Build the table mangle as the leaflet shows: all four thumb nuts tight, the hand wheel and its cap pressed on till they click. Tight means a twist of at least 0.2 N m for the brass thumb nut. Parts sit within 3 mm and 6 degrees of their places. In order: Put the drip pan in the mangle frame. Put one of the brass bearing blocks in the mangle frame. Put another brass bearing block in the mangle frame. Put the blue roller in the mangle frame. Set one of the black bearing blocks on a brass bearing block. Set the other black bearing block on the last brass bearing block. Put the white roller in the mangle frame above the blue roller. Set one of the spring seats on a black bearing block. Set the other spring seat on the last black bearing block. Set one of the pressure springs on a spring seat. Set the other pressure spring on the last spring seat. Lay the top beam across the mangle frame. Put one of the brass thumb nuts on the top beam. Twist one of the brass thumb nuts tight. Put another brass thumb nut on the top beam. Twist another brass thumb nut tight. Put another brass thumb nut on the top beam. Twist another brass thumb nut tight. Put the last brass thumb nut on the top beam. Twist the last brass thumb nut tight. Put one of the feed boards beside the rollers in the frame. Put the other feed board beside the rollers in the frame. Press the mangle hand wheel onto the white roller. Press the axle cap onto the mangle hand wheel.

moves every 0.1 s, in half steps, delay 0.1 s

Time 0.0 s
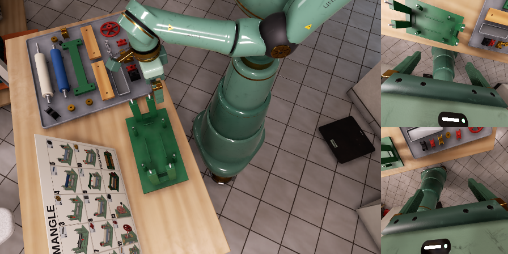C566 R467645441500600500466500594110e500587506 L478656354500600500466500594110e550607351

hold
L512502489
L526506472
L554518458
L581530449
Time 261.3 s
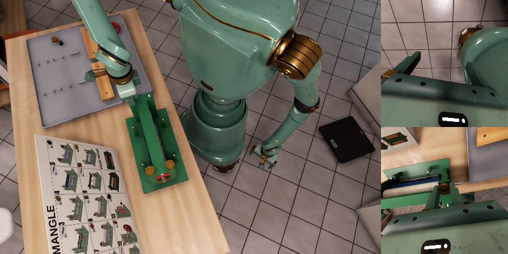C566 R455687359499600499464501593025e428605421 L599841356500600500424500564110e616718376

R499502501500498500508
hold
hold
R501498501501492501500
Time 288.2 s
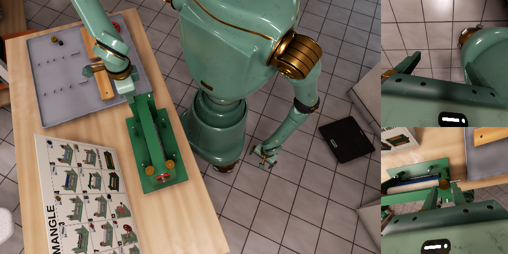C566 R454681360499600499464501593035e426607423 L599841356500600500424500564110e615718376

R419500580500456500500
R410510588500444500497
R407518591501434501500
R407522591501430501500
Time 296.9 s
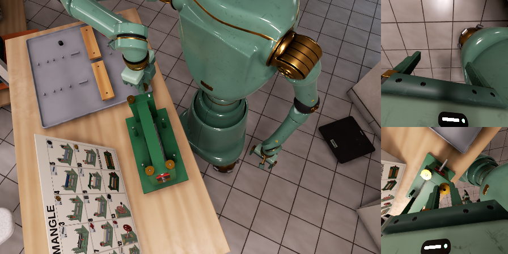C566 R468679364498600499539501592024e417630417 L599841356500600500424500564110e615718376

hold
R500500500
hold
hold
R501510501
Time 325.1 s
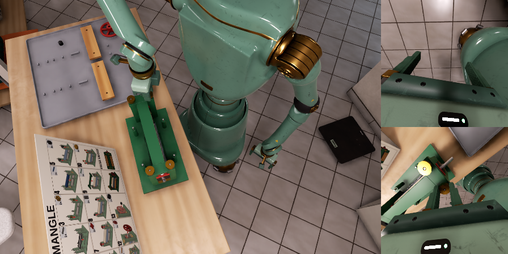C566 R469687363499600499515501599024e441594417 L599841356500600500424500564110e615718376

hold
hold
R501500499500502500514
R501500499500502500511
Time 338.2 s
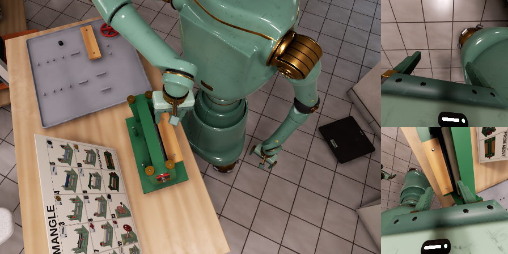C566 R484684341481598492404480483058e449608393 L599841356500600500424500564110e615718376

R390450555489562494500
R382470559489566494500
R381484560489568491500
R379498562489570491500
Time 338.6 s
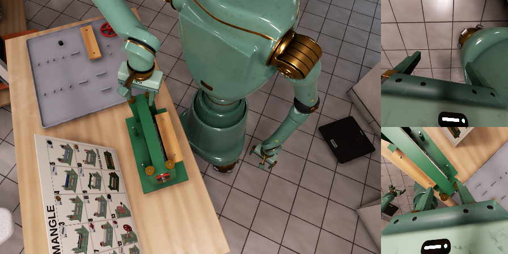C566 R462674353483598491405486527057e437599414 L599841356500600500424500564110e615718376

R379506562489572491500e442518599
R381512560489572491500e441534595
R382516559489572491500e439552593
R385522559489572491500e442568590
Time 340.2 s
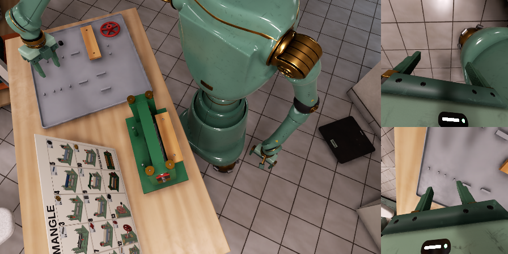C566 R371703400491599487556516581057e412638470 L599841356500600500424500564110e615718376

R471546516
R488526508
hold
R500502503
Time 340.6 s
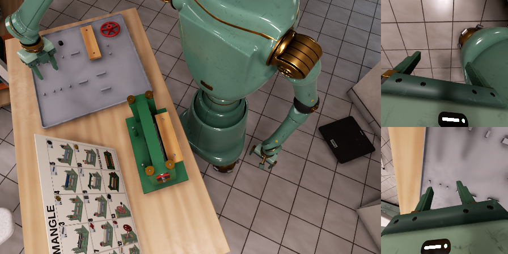C566 R366711403491599487561516578057e411641468 L599841356500600500424500564110e615718376

hold
hold
B501504493
B503511480
B506520464
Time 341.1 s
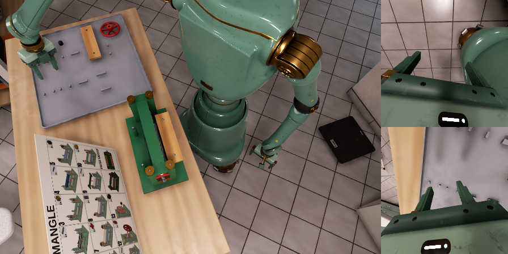C566 R366711404491599487561516577057e412641469 L599841356500600500424500565110e615718375

B509528451
B511534440
B513538431
B514541425
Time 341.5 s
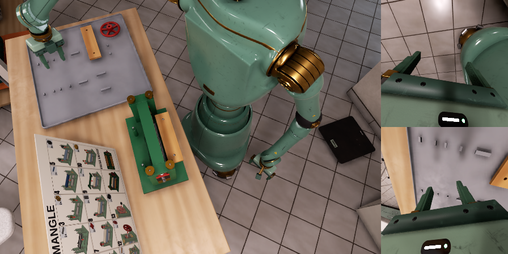C566 R371711418489599489571516569057e424641477 L595841340500600500433500574110e614718356

B515542423
B514542425
B513539430
B511534438
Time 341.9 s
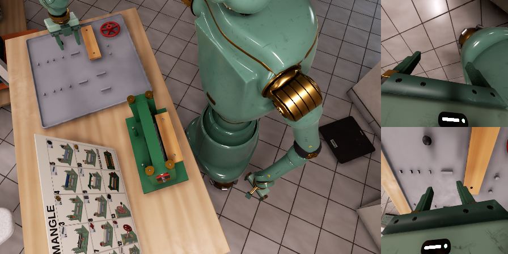C566 R382711440487599491584516552057e447641486 L584841315500600500451500587110e606718327

B509528449
B506521463
B504513478
hold
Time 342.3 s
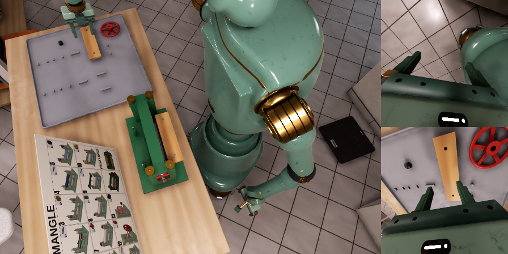C566 R393711453486599493591516539057e464641489 L574841299500600500464500593110e598718308

hold
hold
hold
hold
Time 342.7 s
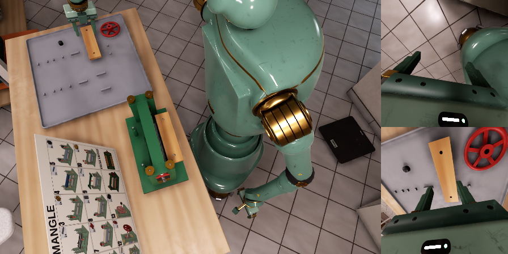C566 R394711455485599494591516537057e466641489 L573841298500600500466500594110e596718306

hold
hold
R500512503
R500526503500502500500
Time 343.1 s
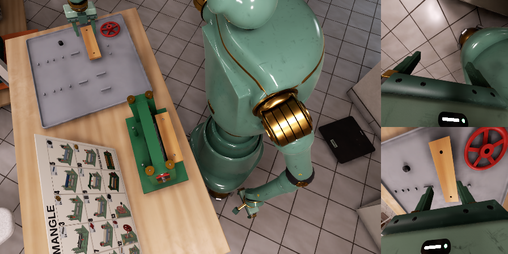C566 R394711455485599494591516537057e466641489 L573841298500600500466500594110e596718306

R500540503
R500546503
R500544500
R500536500
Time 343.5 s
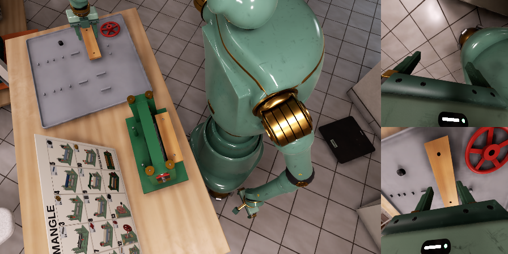C566 R394717455486599494592516536057e465644488 L573841298500600500466500594110e596718306

R501526499
R503518500
R501510501
hold
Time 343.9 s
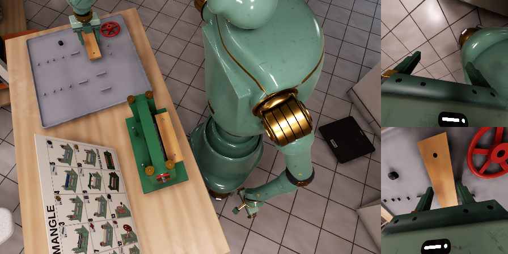C566 R394725455486599494592516536057e464646487 L573841298500600500466500594110e596718306

hold
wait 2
R500498500500500500493
hold
R500498500500500500493
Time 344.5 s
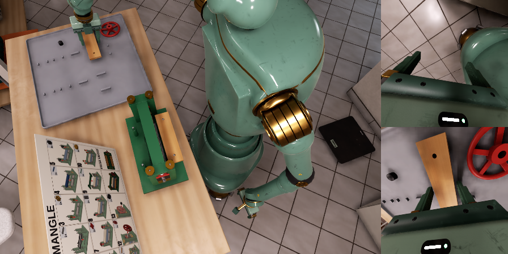C566 R394725455486599494592516536052e464646487 L573841298500600500466500594110e596718306

hold
hold
R501490499500500500493
R501478499
R500464500
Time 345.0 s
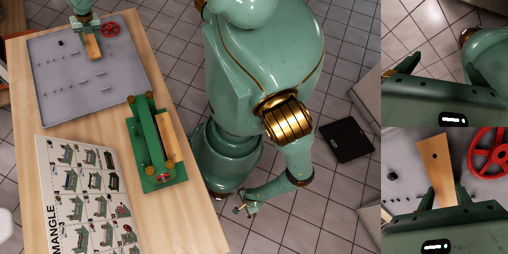C566 R394725455486599494592516537050e464646487 L573841298500600500466500594110e596718306

R500454500
R500444500
R500442500
R500460500
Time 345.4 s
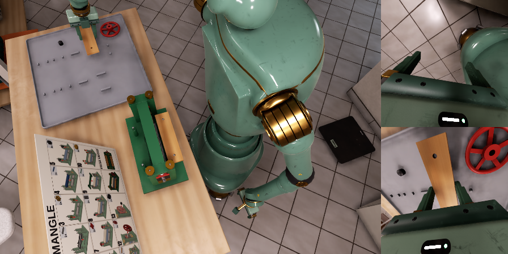C566 R394716455485599494592516536050e465643488 L573841298500600500466500594110e596718306

R501484499
hold
hold
R493478493
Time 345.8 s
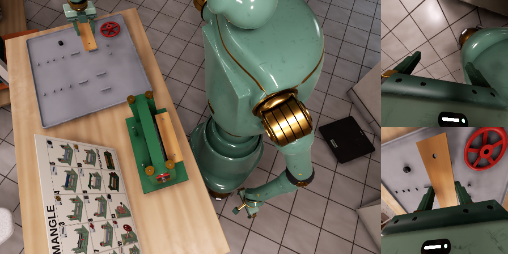C566 R394711455486599494592516536050e466642489 L573841298500600500466500594110e596718306

R486454480500496500500e488476484
R486436453503484500500
R492428428507468499500
R504430405509452497500
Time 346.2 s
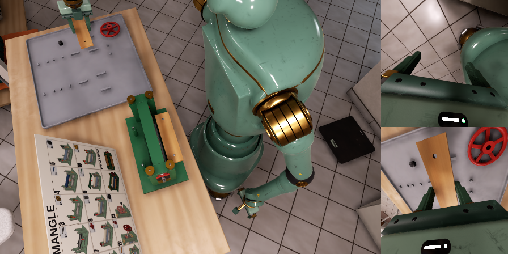C566 R392703451486599494590515541050e464638486 L573841298500600500466500594110e596718306

R516438394510440496500
R526450388509430495500
R533458383509426495500
R537468382507424493500
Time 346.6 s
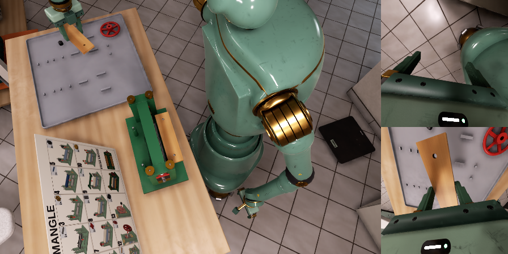C566 R394690429490599496566510575050e457632475 L573841298500600500466500594110e596718306

R540472382507422493500
R543478382506418492500e473482419
R547480381506416492500
R551486383503416492500
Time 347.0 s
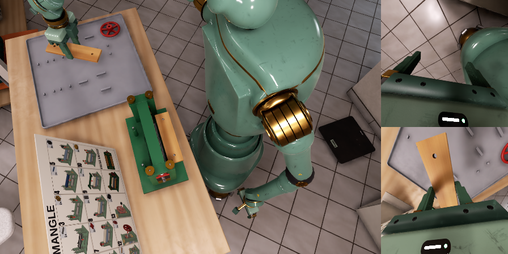C566 R401684404498600498515502599050e450628460 L573841298500600500466500594110e596718306

R553490384502416490500
R554494386499416490500
R558498384497416489500
R563502386497416489500
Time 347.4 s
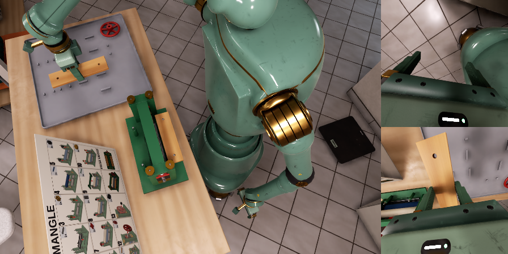C566 R412682380505600501455502590050e446628442 L573841298500600500466500594110e596718306

R563506389495416489500
R565510391493418490500
R569516393492420488500
R575522396492424488500
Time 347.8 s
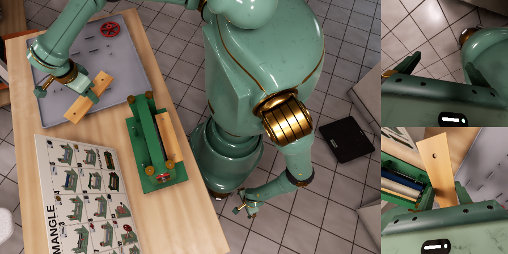C566 R424684356512599503413509548050e446632421 L573841298500600500466500594110e596718306

R578528402492428488500
R580538410490432490500
R584548423489438488500
R581554446492452491500
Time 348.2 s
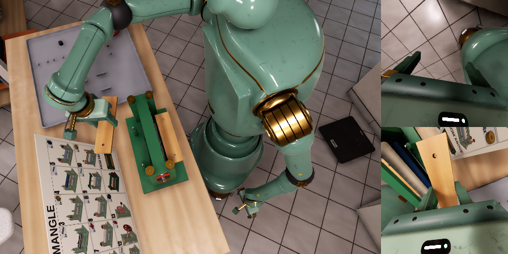C566 R440690335519598506402519496050e451640401 L573841298500600500466500594110e596718306

R572556468493470496500
R555548489496484498500
R537536501
R518520505
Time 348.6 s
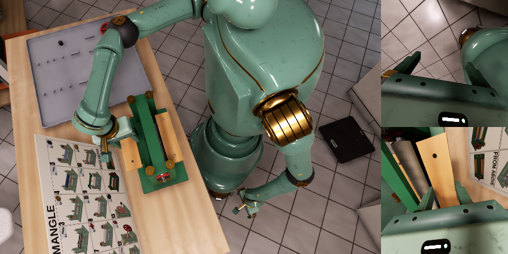C566 R455701327521598506407522470050e454649395 L573841298500600500466500594110e596718306

hold
hold
hold
R500502500500502500500
R501506499501502501500
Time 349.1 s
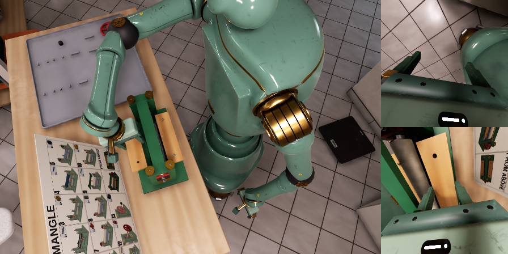C566 R457704327521598506407522470050e453651396 L573841298500600500466500594110e596718306

R507514502
R513520505
R513520505
R508514503
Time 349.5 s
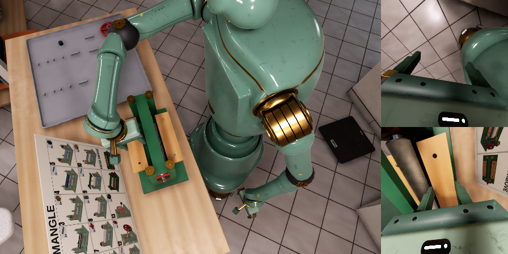C566 R458706327521598507407522471050e453653396 L573841298500600500466500594110e596718306

R504508502
R503506500
R503508500
R501512501
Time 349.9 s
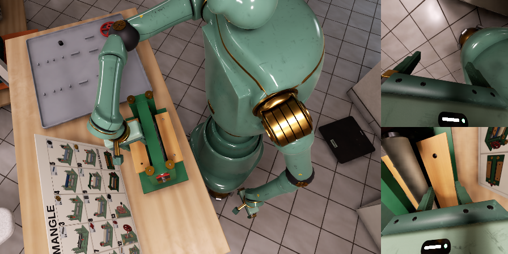C566 R459709327521598507407522471050e453654396 L573841298500600500466500594110e596718306

R501512501
R501512501
R500508500
hold
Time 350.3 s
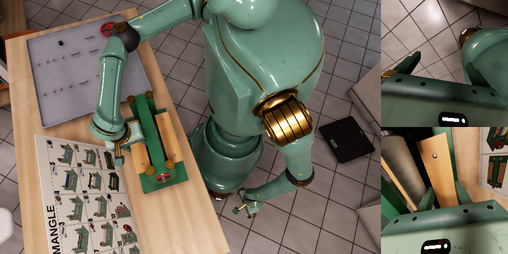C566 R459712328521598507407522471050e453656396 L573841298500600500466500594110e596718306

hold
hold
R501502501500500500515
R501502501500500500505
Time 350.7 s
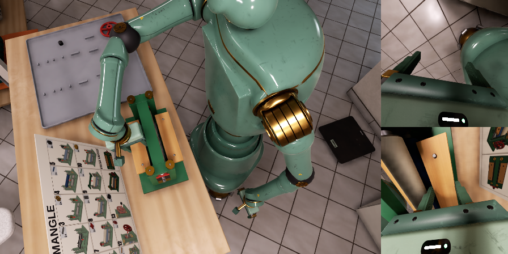C566 R459712327521598507407522471054e453656396 L573841298500600500466500594110e596718306

hold
hold
R500498500
hold
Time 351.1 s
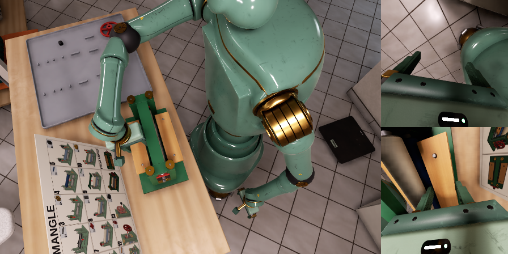C566 R459712328521598507407522471055e453656396 L573841298500600500466500594110e596718306

R499492499
R496478498
R485458495
R466438491
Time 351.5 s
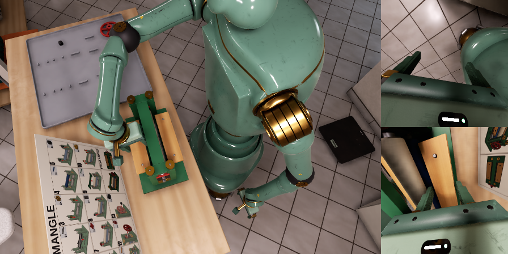C566 R458709327521598507407522471055e453655396 L573841298500600500466500594110e596718306

R448436503501500501500
R431454532503500503500
R425476566507500504497
R428490596510498507507
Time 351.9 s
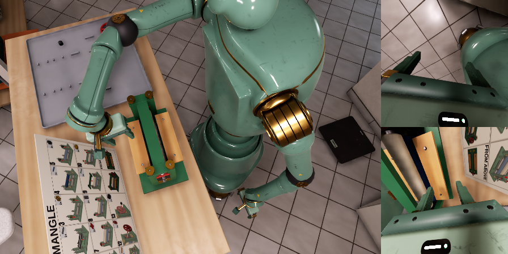C566 R447698331520598508407521471055e453648396 L573841298500600500466500594110e596718306

R437496614514496509500
R443498623515496510500
R447500624515496510500
R450504627517496512500
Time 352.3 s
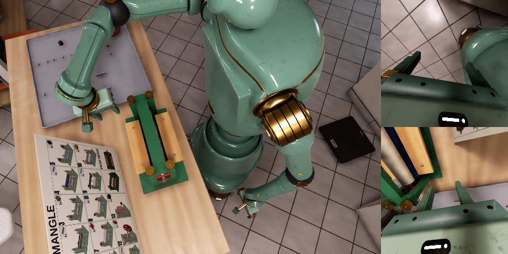C566 R434697354513598517406517471052e446645412 L573841298500600500466500594110e596718306

R454504629518496510500
R455504627518496510500
R458504628519496512500
R460506629519496512500
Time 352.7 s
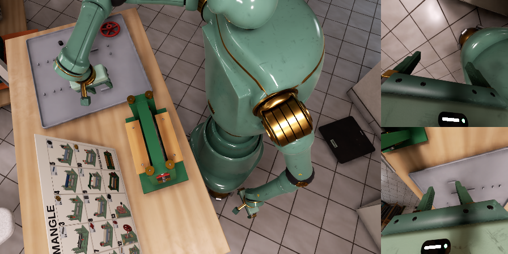C566 R425698381505596528406513470052e443643432 L573841298500600500466500594110e596718306

R461506630518494513500
R464508631518494513500
R465508632519496512500e516512584
R468508629519496512500
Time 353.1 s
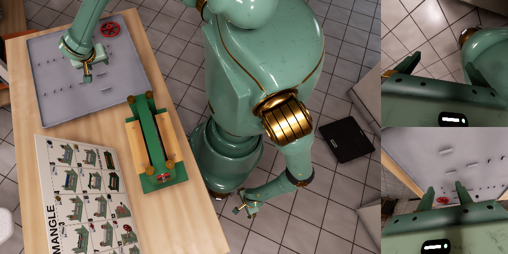C566 R417700408495592540406508468052e445642451 L573841298500600500466500594110e596718306

R468508629518496513500
R469510631518496513500
R474510632517496512500
R477512630517496512500
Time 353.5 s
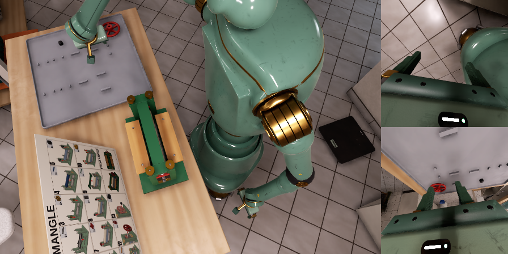C566 R411702435486585551406504466052e451646469 L573841298500600500466500594110e597718306

R479514630515496510500
R485516630515496510500
R494516621512496510500
R504518606511496509500
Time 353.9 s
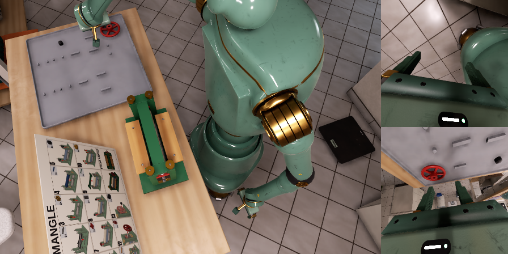C566 R408705462479578559407502464052e462651485 L573841298500600500466500594110e597718306

R513516581508498506500
R521516554
R519512529
R511506512
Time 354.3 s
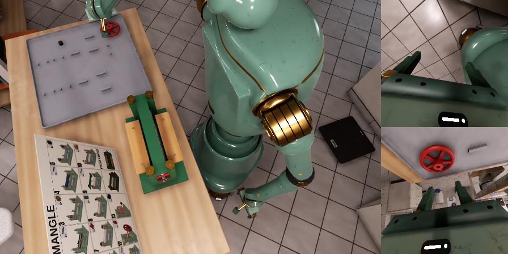C566 R411708477475575562407500463052e472653495 L573841298500600500466500594110e597718306

hold
hold
hold
hold
R501514499500500500486
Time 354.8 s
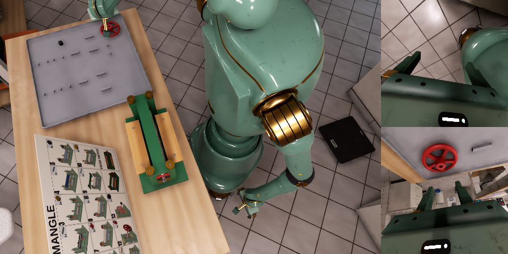C566 R412709478475574562407500463052e473653496 L573841298500600500466500594110e597718306

R500528497501500501500
R500540497
R500546500
R501544501
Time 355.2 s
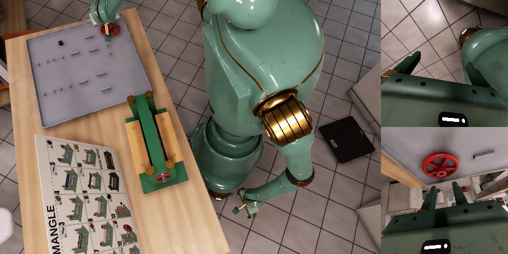C566 R412715477475574563407500463038e472654495 L573841298500600500466500594110e597718306

R500538500
R501528499
R501518499
R501508501
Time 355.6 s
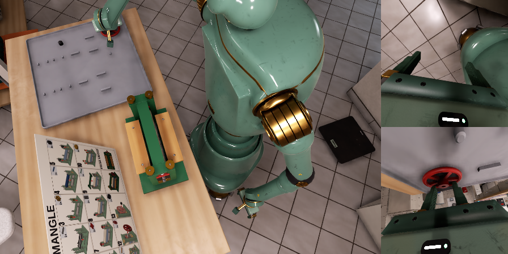C566 R412722477475574563407500463038e471657493 L573841298500600500466500594110e597718306

hold
R500500500
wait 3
R501498501500500500462
hold
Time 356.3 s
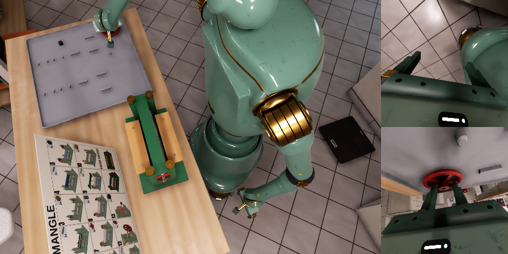C566 R412723477475574563407500463038e471657493 L573841298500600500466500594110e597718306

hold
hold
R501494499
R501486499
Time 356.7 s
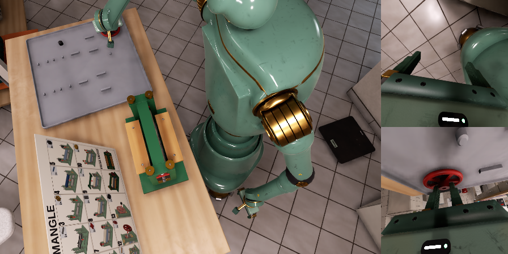C566 R412723478475574563407500463025e471657493 L573841298500600500466500594110e597718306

R500472500
R500460500
R500448500
R500438500
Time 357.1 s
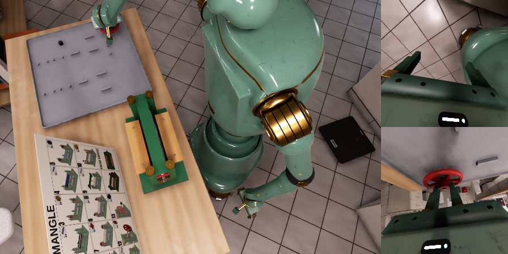C566 R412717478475574562407500463025e472655494 L573841298500600500466500594110e597718306

R500448500
R500472500
hold
hold
